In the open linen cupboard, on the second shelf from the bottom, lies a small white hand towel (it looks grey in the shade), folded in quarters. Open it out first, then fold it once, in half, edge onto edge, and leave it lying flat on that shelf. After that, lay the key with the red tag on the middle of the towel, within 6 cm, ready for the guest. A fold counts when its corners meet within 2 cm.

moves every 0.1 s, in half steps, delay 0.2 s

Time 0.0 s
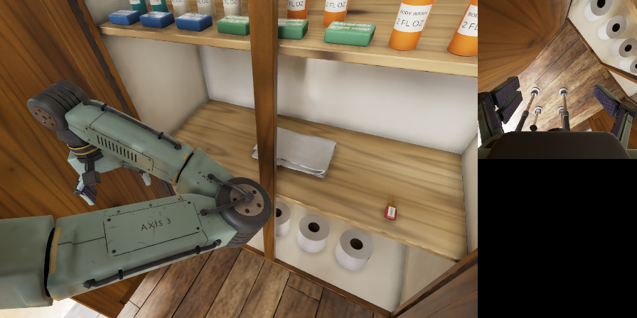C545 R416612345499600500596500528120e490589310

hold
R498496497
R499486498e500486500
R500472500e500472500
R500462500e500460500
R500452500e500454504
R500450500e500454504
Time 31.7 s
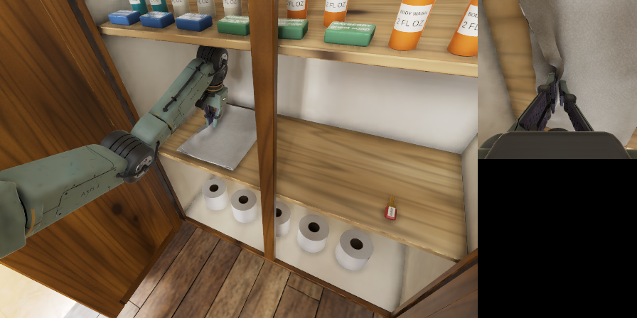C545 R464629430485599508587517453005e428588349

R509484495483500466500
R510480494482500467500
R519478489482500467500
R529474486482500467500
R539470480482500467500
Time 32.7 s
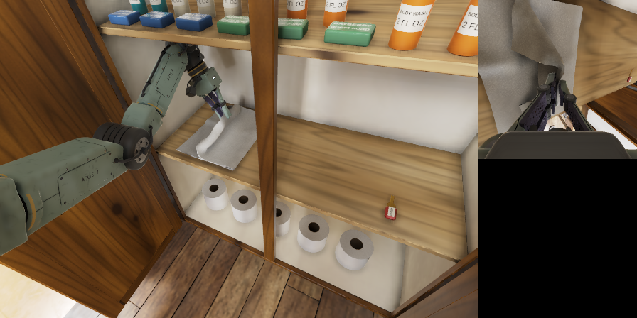C545 R478616423544587477576451458004e427583352

R560468469486500476500
R559470467488500479500
R561476466491500484500
R566486466
R566496466
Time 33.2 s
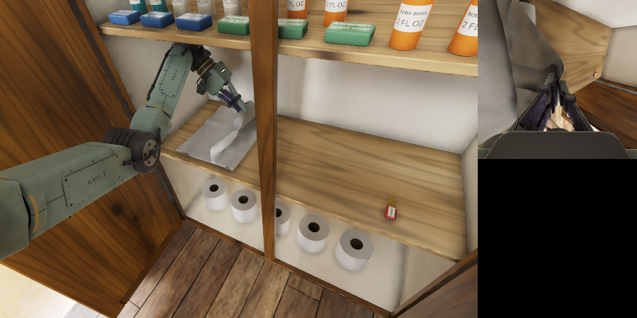C545 R494607414561572467563431466004e432585350

R567502465500500500500
R566510466503500505500
R563516465505500509500
R559522467507500512500
R559530470509500516500
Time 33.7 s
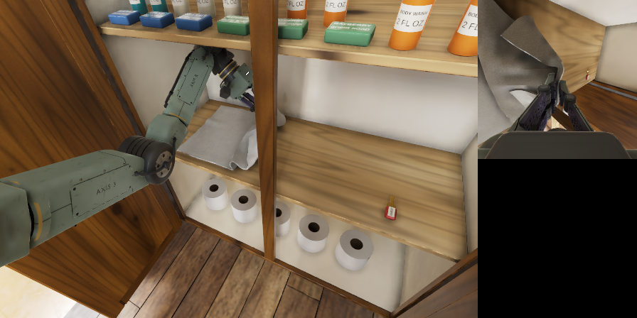C545 R511607405560573467564432465004e440589346

R555540472511500519500
R551546472513500523500
R547550474513500523500
R545554478512500521500
R539558480512500518500
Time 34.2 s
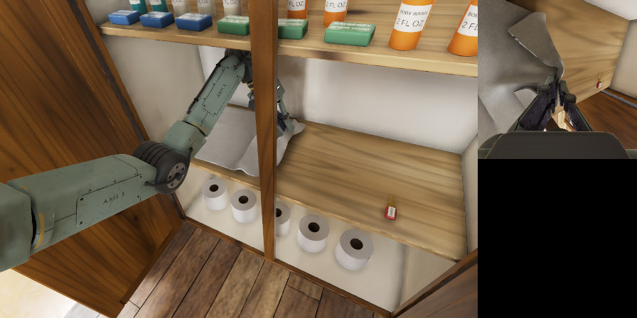C545 R526617397547584474574446460004e448590342

R533556482511500517500
R520538487507500512500
hold
hold
R500500500
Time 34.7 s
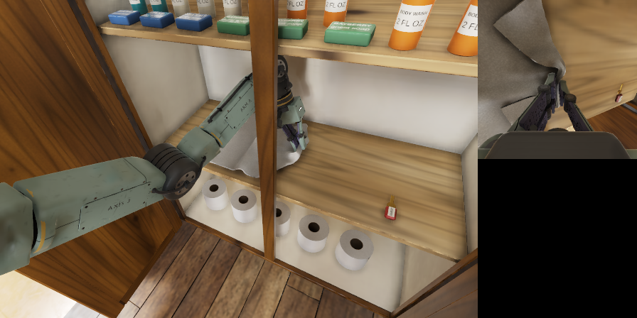C545 R534629393534592481581461456004e454591338

R502500499500500500510
R509498495497500495500
R517498490494500490516
R526498485491500484500
R534498483490500483507
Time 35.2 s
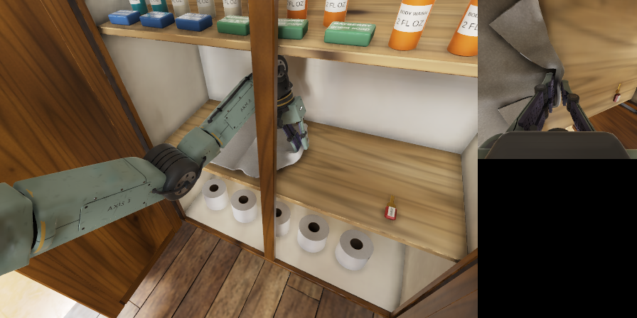C545 R535629392537591480580458456016e455591338

R541498479489500481500
R544496476488498479504
R541490475491500480500
R535484481492500482500
R522474490491498484500
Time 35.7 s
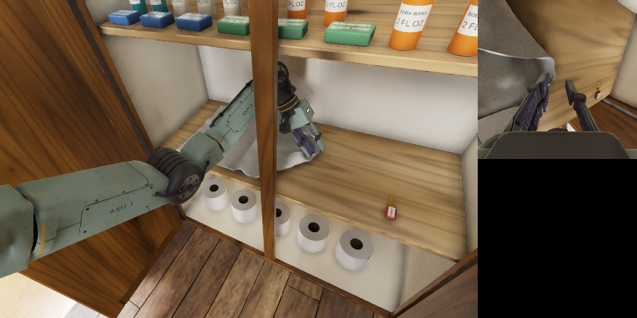C545 R545628387551581472571441462030e456592336

R507470496490494490500
R493468504489490497500
R482474508489484501496
R472480515488476507500
R468490516484472509493
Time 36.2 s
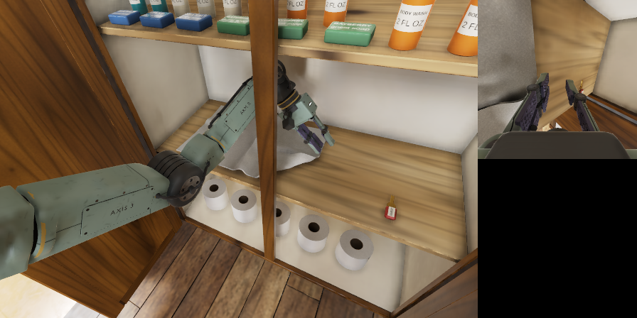C545 R548621386560574469568432471030e457593335

R469492517483470510500
R466496517483470511500
R466494517483470511500
R466494517483470510496
R466494517481470511500
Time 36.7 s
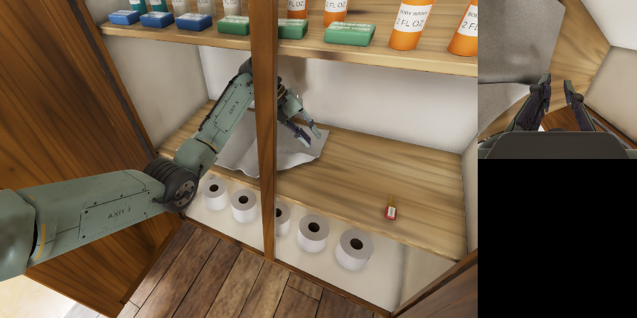C545 R540618390561575474577436499023e453597334

R469494517483470511496
R467494518483470511500
R466496517483470511500
R466494517483470511500
R468494516483470511496
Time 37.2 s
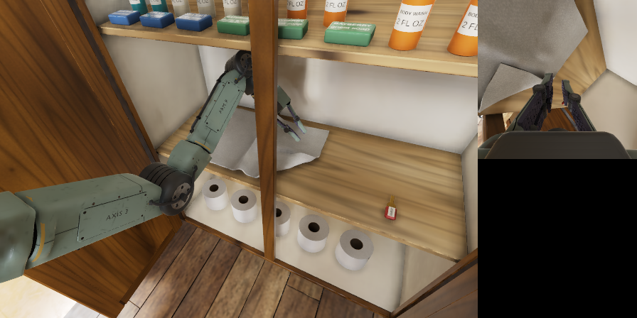C545 R531617394560577479579446530016e450599333

R466494517483468510500
R468496516483472510500
R481496511490482508500
R496498505497494504500
R500500500
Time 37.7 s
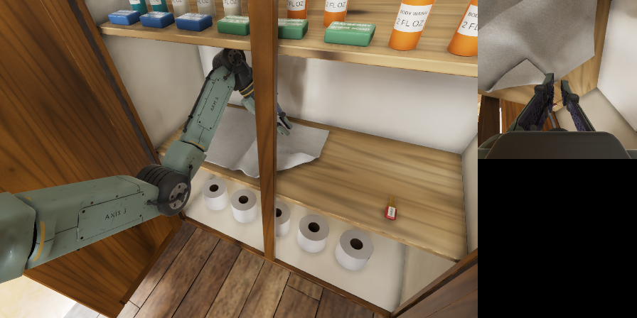C545 R522615399558580483571460558012e448600334

hold
hold
R502520495489506504496
R504538486477512508495
R503546485475514509500
R504538486481510506500
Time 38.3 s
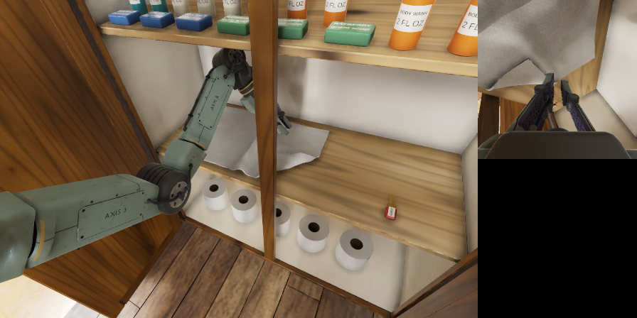C545 R522616398556580481572463559011e449599335

R502536487487506505500
R504534486
R505526481498502501500
R508520473
R510512465496500497500
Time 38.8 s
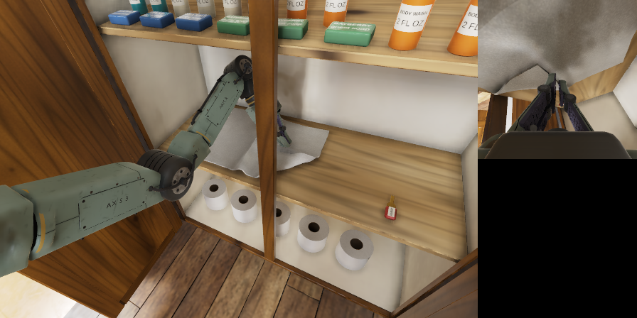C545 R523627395550579464579477557004e451593338

R512506457494500497500
R514502451493502495500
R515500448493502495500
R516500446491502496500
R515500448489502497500
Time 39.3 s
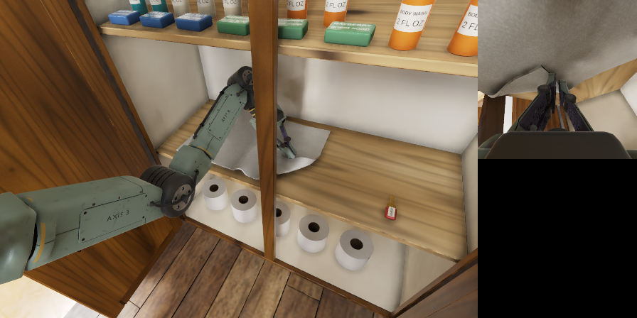C545 R526630385551576461579477557004e451600332

R515500448490502494500
R515500448490502494500
R514496451491502496500
R512490459491502496500
R506480474
